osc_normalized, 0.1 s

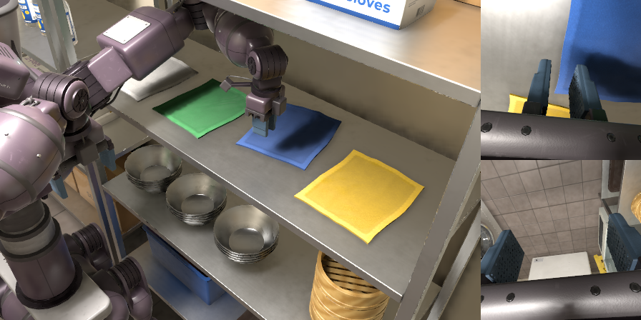R 385 52 1228, 0 0 -100, 0 100 0, 94. L 456 487 1141, 0 -1 -100, -16 99 -1, 24. Camera 1044 -220 1817, -52 55 -65, 73 69 0

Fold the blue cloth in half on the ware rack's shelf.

[0.000, 0.000, 0.000, 0.000, 0.000, 0.000, -1.00, 0.032, 0.013, -0.058, 0.012, -0.001, 0.014, 0.50]
